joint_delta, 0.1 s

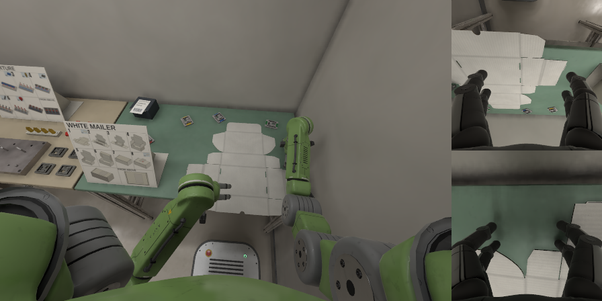R joints 6 14 21 71 35 -122 -146, 579 -280 884, 13 -13 -98, -99 -2 -13, 99, tips 18 -58 146, 18 58 147, -18 59 146, -18 -58 147. L joints -39 -67 73 112 30 -125 -12, 320 82 1008, 37 0 -93, -1 100 0, 126, tips 18 74 147, 18 -74 147, -18 -74 147, -18 74 147. Torso joints 773. Base. Head 4 56. Camera 102 5 1608, 56 4 -83, 7 -100 0

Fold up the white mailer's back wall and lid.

R489491500507493507507501t500500500i500500500m500498501r500501499 L501500501500501499500500t500500500r500500500 B500500500 E500500
